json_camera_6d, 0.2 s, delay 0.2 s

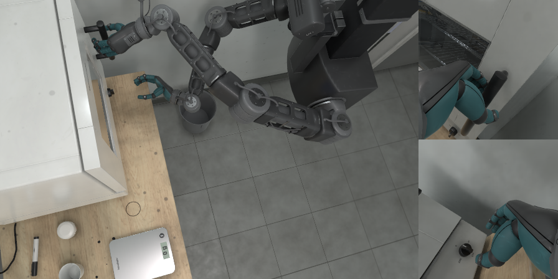R -285 -205 1346, -96 23 -14, -26 -93 26, 56, tips 16 11 124, 20 82 125, 4 82 125, -12 83 122. L -339 -327 1040, -80 -27 54, 47 -84 28, 38, tips 15 -20 124, 21 -73 125, 4 -74 125, -12 -74 122. Base. Camera 2235, 10 -26 -96
{"right": {"position": [-0.285, -0.205, 1.346], "rotation": [0.076, -0.284, -0.956, -0.259, -0.931, 0.256], "gripper": 0.056, "thumb": [0.016, 0.011, 0.124], "index": [0.020, 0.082, 0.125], "middle": [0.004, 0.082, 0.125], "ring": [-0.012, 0.083, 0.122]}, "left": {"position": [-0.339, -0.327, 1.040], "rotation": [-0.379, -0.476, -0.794, 0.470, -0.838, 0.278], "gripper": 0.038, "thumb": [0.015, -0.020, 0.124], "index": [0.021, -0.073, 0.125], "middle": [0.004, -0.074, 0.125], "ring": [-0.012, -0.074, 0.122]}, "base": [0.000, 0.000, 0.000]}

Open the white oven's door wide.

{"right": {"position": [-0.193, -0.199, 1.397], "rotation": [-0.015, -0.210, -0.978, -0.279, -0.938, 0.206], "gripper": 0.056, "thumb": [0.015, 0.012, 0.124], "index": [0.020, 0.082, 0.125], "middle": [0.004, 0.083, 0.125], "ring": [-0.012, 0.083, 0.122]}, "left": {"position": [-0.340, -0.328, 1.041], "rotation": [-0.374, -0.477, -0.795, 0.468, -0.837, 0.282], "gripper": 0.026, "thumb": [0.015, -0.026, 0.124], "index": [0.021, -0.067, 0.125], "middle": [0.004, -0.066, 0.125], "ring": [-0.012, -0.066, 0.122]}, "base": [0.000, 0.000, 0.000]}
